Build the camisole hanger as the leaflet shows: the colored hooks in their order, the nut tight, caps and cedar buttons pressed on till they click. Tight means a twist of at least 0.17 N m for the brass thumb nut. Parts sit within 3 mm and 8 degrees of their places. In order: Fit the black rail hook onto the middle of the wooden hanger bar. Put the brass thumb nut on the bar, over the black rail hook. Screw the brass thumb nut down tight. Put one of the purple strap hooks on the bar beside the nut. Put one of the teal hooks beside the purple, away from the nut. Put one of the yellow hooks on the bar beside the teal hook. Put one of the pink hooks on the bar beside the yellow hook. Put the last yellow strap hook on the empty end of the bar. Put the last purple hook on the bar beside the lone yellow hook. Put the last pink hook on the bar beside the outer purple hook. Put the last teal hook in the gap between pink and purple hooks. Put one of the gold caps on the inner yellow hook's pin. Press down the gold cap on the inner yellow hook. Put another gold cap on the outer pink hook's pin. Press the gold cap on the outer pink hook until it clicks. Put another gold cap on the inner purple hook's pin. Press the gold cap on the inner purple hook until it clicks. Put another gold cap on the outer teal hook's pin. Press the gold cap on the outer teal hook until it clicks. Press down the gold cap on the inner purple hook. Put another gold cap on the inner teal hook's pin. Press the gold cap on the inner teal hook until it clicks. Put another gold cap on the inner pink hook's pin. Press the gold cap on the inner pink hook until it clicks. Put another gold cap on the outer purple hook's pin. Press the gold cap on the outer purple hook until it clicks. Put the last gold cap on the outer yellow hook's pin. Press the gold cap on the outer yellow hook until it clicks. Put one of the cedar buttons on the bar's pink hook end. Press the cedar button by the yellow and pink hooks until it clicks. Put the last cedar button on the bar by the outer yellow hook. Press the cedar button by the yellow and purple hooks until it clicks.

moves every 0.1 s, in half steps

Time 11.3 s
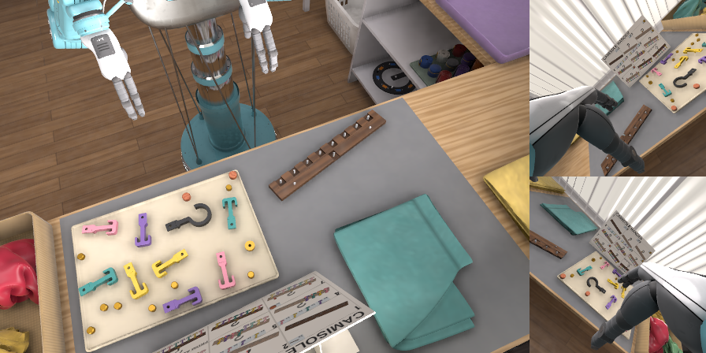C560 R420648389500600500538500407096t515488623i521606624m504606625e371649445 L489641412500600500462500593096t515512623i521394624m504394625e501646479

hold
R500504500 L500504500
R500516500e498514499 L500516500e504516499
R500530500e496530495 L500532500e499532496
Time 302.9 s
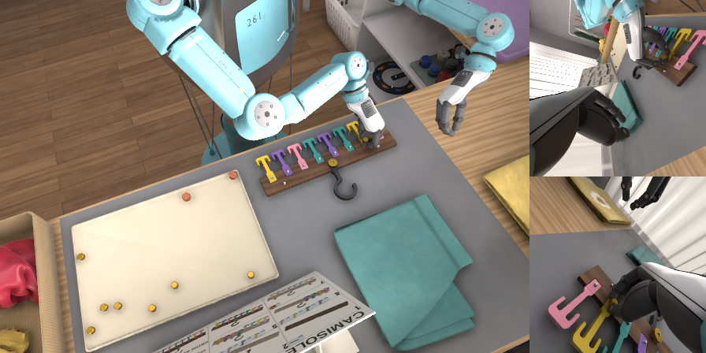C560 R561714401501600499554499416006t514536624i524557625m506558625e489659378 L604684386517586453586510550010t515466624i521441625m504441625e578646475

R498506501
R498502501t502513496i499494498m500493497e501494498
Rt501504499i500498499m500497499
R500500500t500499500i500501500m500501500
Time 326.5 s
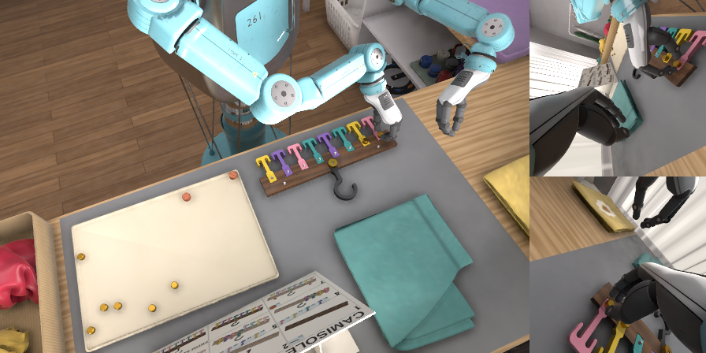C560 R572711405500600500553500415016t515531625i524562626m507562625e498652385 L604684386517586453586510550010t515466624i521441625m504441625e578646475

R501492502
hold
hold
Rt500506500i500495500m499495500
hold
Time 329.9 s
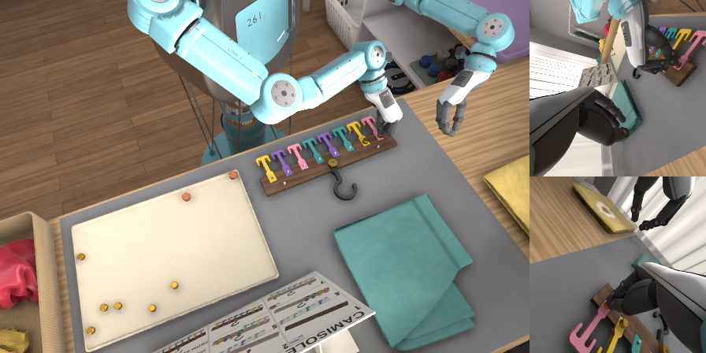C560 R572710405500600500554500416000t514543625i524549625m506550625e498652385 L604684386517586453586510550010t515466624i521441625m504441625e578646475

Rt502510497i499497499m500496498
R500502500t502509497i499499499m500497498
R500506500
R498510501t501510497i499498499m500497498
R498512499t502511496i499497498m500496498
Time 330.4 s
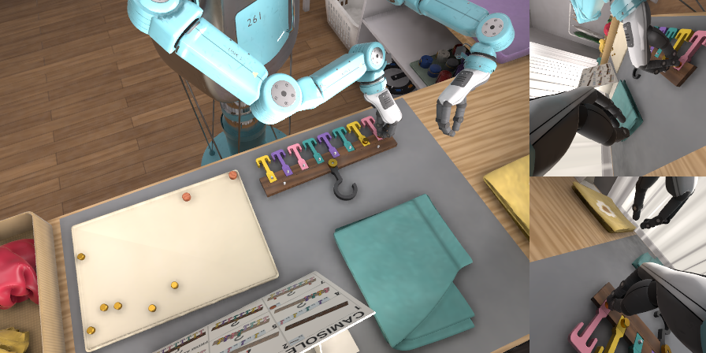C560 R572711405500600500554500416000t514543625i523548625m506550625e498653385 L604684386517586453586510550010t515466624i521441625m504441625e578646475

R499510498t502512496
hold
hold
R498510501t502511496
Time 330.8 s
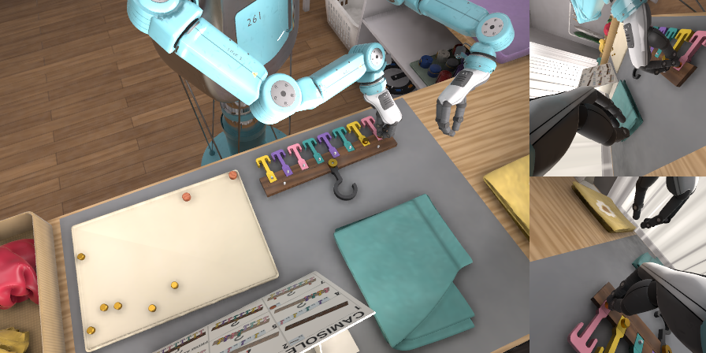C560 R572711405501600500554500416000t514542625i523548625m506549624e498653385 L604684386517586453586510550010t515466624i521441625m504441625e578646475

R498512501
R498516501
R498518501t502512496
Rt502513496m500496499
hold
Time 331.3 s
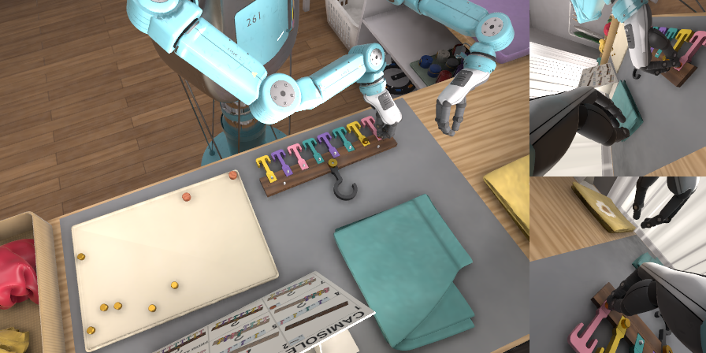C560 R572712405501600500554499416000t514542625i523548625m506549624e498653385 L604684386517586453586510550010t515466624i521441625m504441625e578646475

Rt502512496
Rt502509497i500499499m499498500
hold
R498512501
R498506501
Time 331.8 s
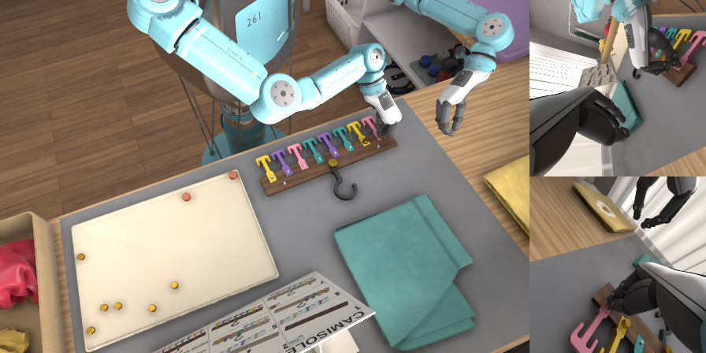C560 R572712405501600500554499416000t514542625i523547625m506549624e498653385 L604684386517586453586510550010t515466624i521441625m504441625e578646475

R498500501
R498496501t502508498i500502501m500499500
R500496500t501503499i501505502m501502500
Rt501494499i500507500m501509500
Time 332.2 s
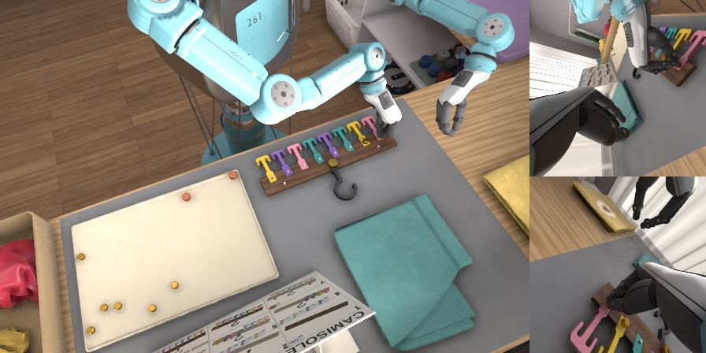C560 R572711405500600500554500416000t515543625i524551626m506551625e498653385 L604684386517586453586510550010t515466624i521441625m504441625e578646475

R500498500t500487500i500511500m500512501
Rt500487500i500511500m500511500
Ri500510500
Rm500503500
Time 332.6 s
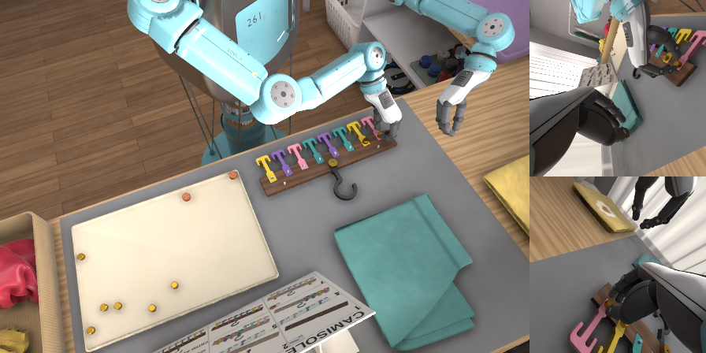C560 R572711405500600500554500416017t515531624i524562626m506563625e498653385 L604684386517586453586510550010t515466624i521441625m504441625e578646475

hold
hold
R500506500
R500512500
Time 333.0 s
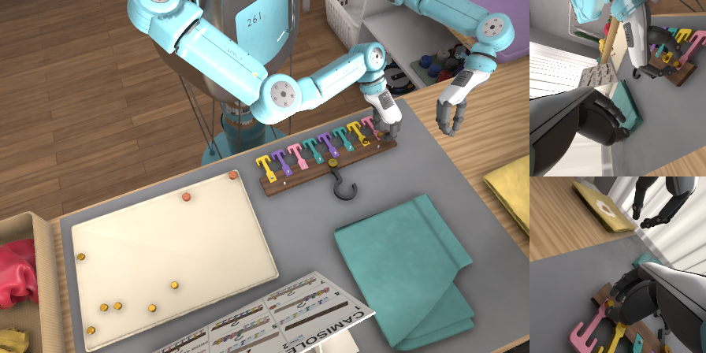C560 R572712405500600500553500416020t515530624i524564625m506564625e498653385 L604684386517586453586510550010t515466624i521441625m504441625e578646475

R500514500
R500514500
hold
hold
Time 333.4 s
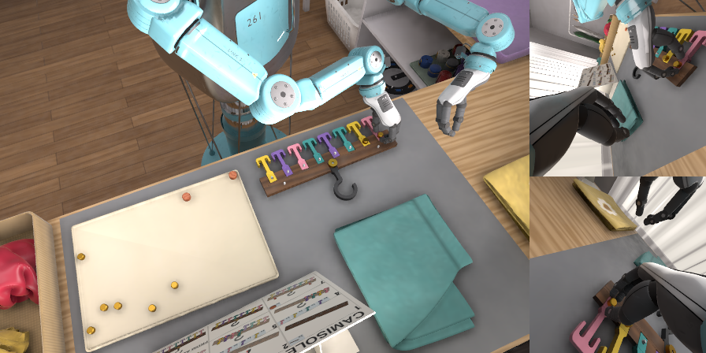C560 R572714405500600500554500416020t515530624i524564625m506564625e497654386 L604684386517586453586510550010t515466624i521441625m504441625e578646475

hold
Rt500505500i500495500m500495500
hold
Rt500505500i500495500m500494500
Rt500504500i500494500m500494500
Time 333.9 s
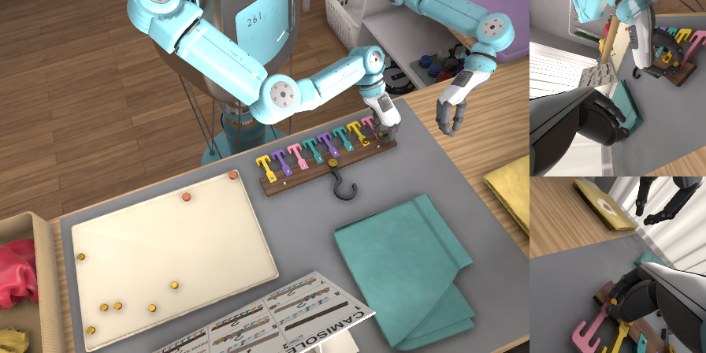C560 R572714405500600500554500416011t515534625i524560626m506559626e497654386 L604684386517586453586510550010t515466624i521441625m504441625e578646475

Rt500502499i500498499m500498499
Rt501508497i499496498m500497497
Rt501514495i499495497m500495496
Rt501515495i499494498m499493497
Rt501509497i499496499m500496499
R502498499
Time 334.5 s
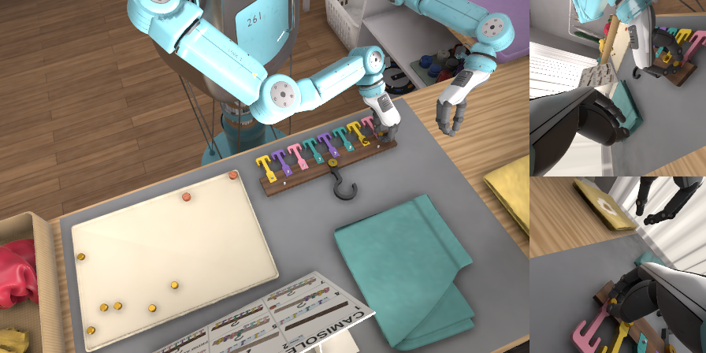C560 R572714405500600500554500416008t515536624i524558625m506558625e497654386 L604684386517586453586510550010t515466624i521441625m504441625e578646475

R502496499
R500494500
hold
hold
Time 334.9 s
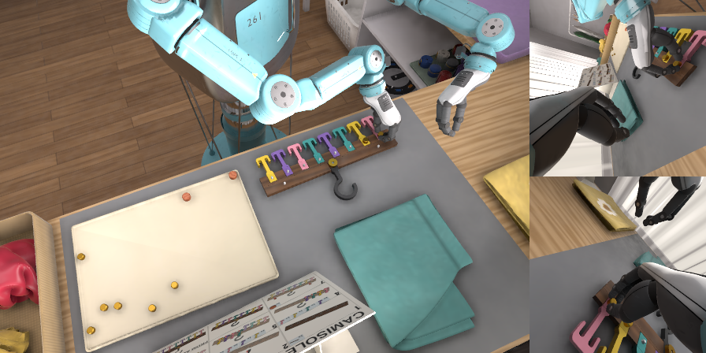C560 R572713405500600500554500416008t516535624i524559625m507559625e497654386 L604684386517586453586510550010t515466624i521441625m504441625e578646475

hold
R500502500
R500504500
R500504500
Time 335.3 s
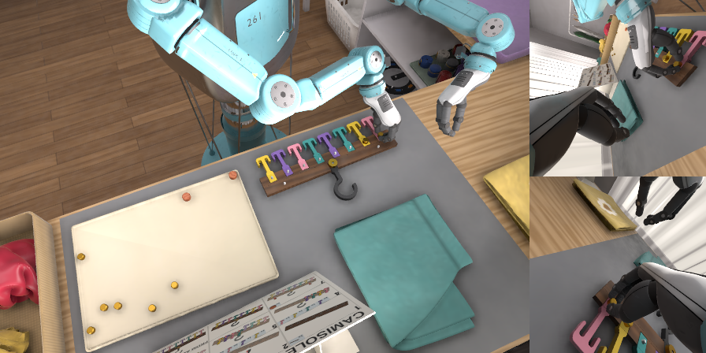C560 R572714405500600500554500416009t516535624i524559625m507559625e497654386 L604684386517586453586510550010t515466624i521441625m504441625e578646475

Rt500507498
Rt500502499i500499499m500499499
Rt500499500i500501500m500501500
Rt500499500i500502500m500502500
Rt500499500i500502500m500502500
Rt500498500i500503500m500503500
Rt500496500i500503500m500504500
Rt500497500i500503500m500504500
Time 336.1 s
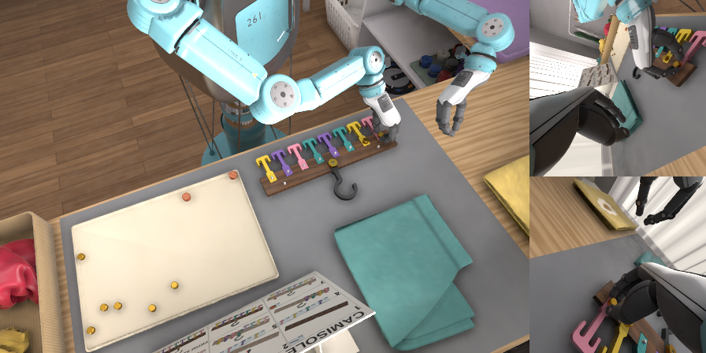C560 R572714405500600500554500416016t515532624i524563625m507563625e497654386 L604684386517586453586510550010t515466624i521441625m504441625e578646475

hold
Rt500499500m500501500
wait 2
R500496500t500499501
R500494500e505492496
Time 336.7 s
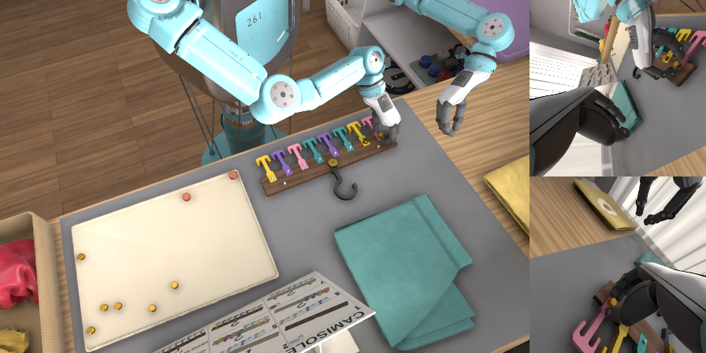C560 R572714405500600500554500416020t515530624i524564625m507565625e497654386 L604684386517586453586510550010t515466624i521441625m504441625e578646475

R498492499
R497490497
R497490497
R495490497
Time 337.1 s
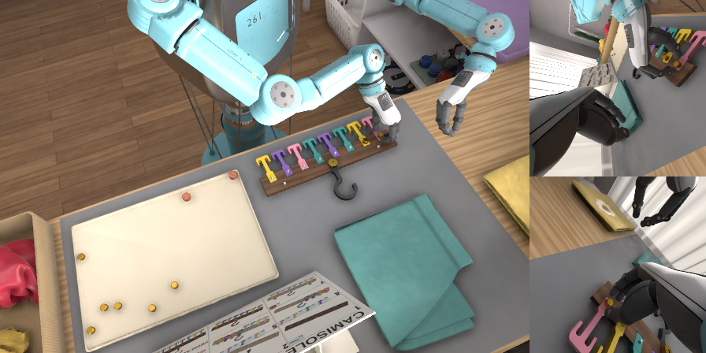C560 R571712404500600500554500416021t515529625i524564625m507565625e497653384 L604684386517586453586510550010t515466624i521441625m504441625e578646475

R492488494
R490488493
R487490489
R484490488
